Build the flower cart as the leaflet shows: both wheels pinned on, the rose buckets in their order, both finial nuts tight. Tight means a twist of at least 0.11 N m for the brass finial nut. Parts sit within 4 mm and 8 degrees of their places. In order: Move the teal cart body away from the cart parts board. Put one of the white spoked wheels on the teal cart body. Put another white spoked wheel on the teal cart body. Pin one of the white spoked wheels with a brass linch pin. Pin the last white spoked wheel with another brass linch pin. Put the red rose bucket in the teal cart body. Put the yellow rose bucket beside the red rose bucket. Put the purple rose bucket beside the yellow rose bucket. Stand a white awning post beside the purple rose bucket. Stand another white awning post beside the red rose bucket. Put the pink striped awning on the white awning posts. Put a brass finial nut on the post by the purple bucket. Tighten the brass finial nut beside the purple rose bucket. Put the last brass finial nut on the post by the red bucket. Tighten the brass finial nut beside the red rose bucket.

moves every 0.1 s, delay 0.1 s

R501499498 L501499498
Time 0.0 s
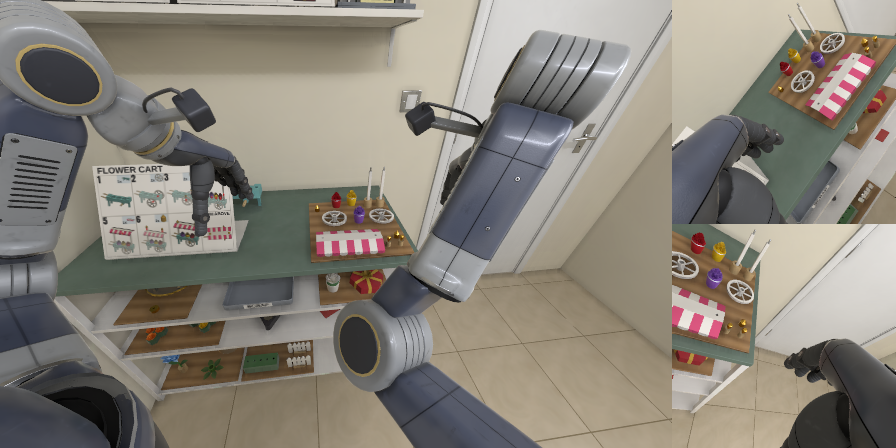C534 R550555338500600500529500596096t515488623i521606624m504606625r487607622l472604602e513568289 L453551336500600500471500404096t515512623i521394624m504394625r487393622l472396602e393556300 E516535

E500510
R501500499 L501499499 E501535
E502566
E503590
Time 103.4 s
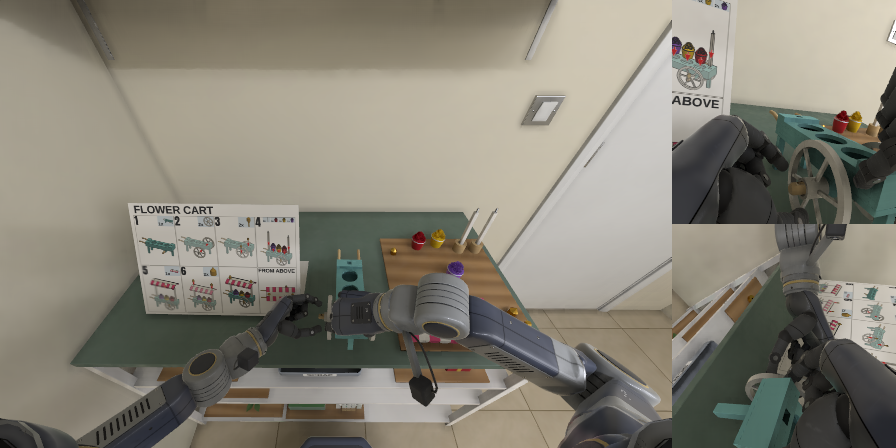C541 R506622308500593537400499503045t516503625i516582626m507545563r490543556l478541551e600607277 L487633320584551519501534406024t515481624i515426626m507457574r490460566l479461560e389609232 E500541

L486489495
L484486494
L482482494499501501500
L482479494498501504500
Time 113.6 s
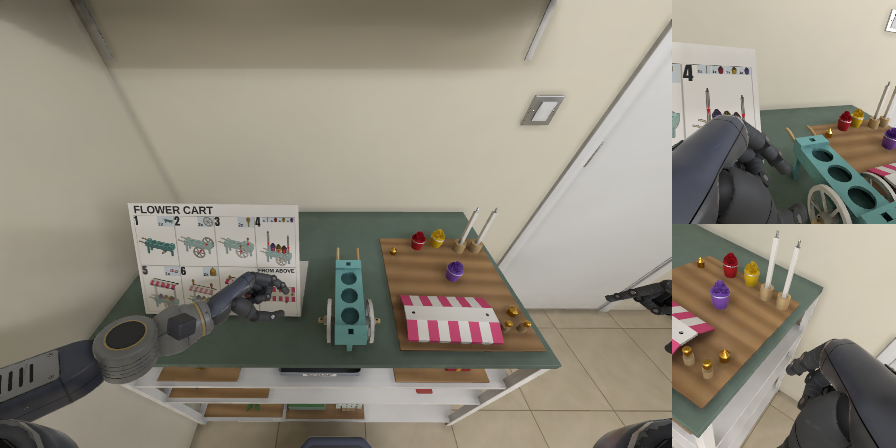C541 R653614307463593493481500598064t515493625i515600625m507544574r490540566l479539560e623584238 L471609316577564510491526404018t515477624i515431625m506457574r490460566l479461559e371561239 E500541

L497485501t500496499i500505499m500500499r500500499l500500499
L498490500500500500500t499503501i499495501m500500502r500500501l500500501
L499495500
L499498500r500500501
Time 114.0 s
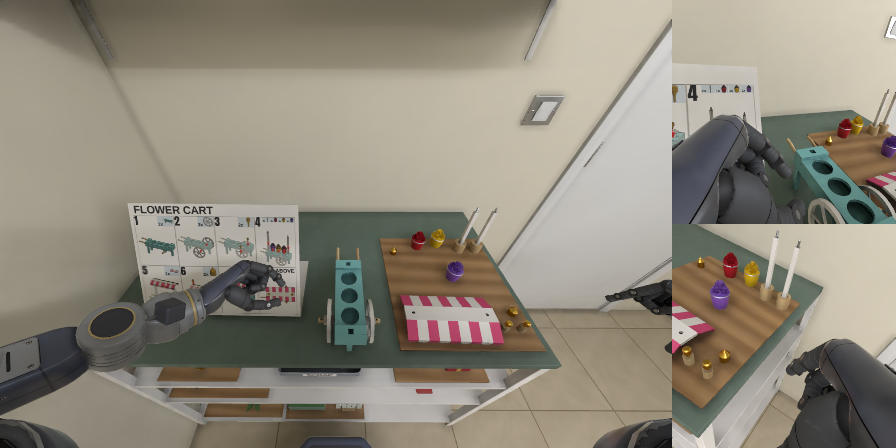C541 R653614307463593493481500598064t515493625i515600625m507544574r490540566l479539560e623584238 L470602317576564510491525404012t515473623i516435624m506457573r490460565l478461559e372554239 E500541

hold
hold
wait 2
L498500499
hold
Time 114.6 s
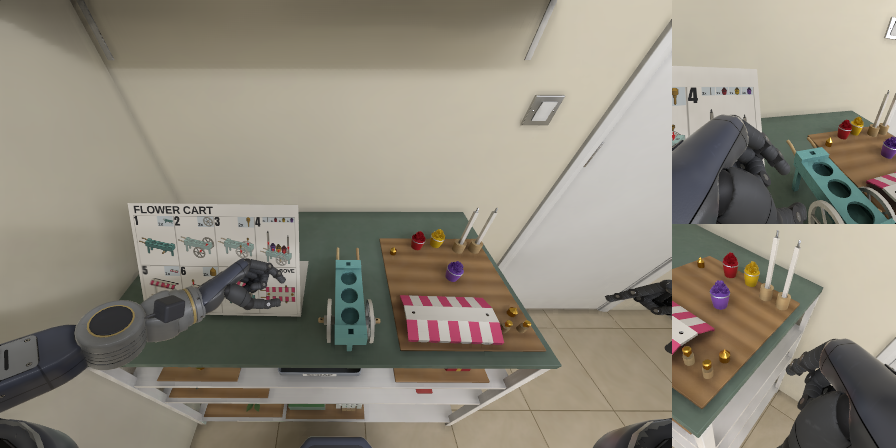C541 R653614307463593493481500598064t515493625i515600625m507544574r490540566l479539560e623584238 L470602317576564510491525404017t515476624i515431625m506457575r490460566l478461560e372553239 E500541

hold
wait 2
L500499500500501500500
L502499501501502500500
L505500502501504500500
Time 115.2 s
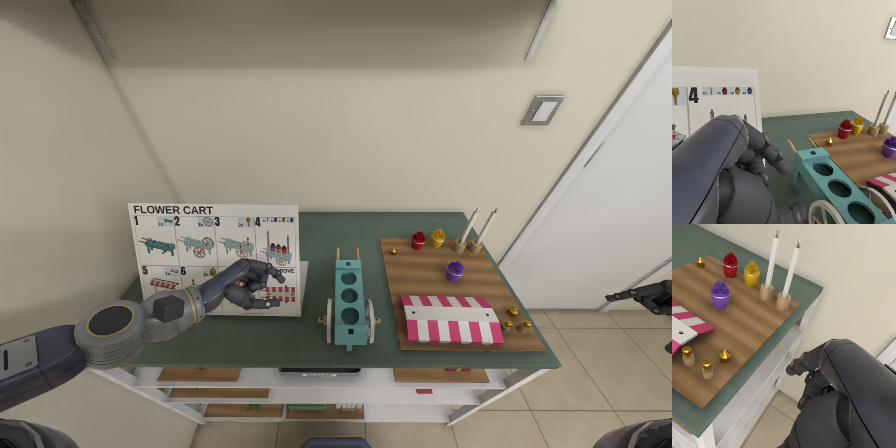C541 R653614307463593493481500598064t515493625i515600625m507544574r490540566l479539560e623584238 L470602317576564509491525404017t515476624i515431625m506457575r490460566l478461560e372553239 E500541

L508500503501505501500
L510499505501506501500
L512499506502508501500
L515499506502510501500e501507524
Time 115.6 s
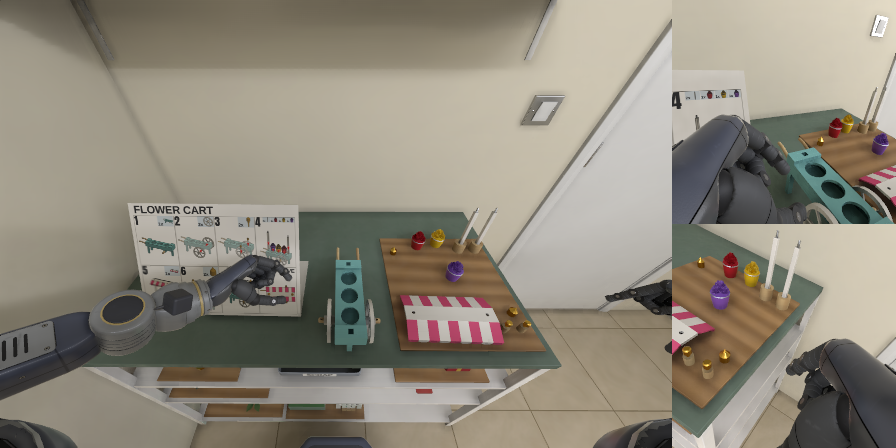C541 R653614307463593493481500598064t515493625i515600625m507544574r490540566l479539560e623584238 L473602319576564505483527405017t515476624i515431625m506457575r490460566l478461560e372554245 E500541

L517500507501510502500
L520500508501510502500e505505533
L523501508501511503500e507508535
L524502509501512504500
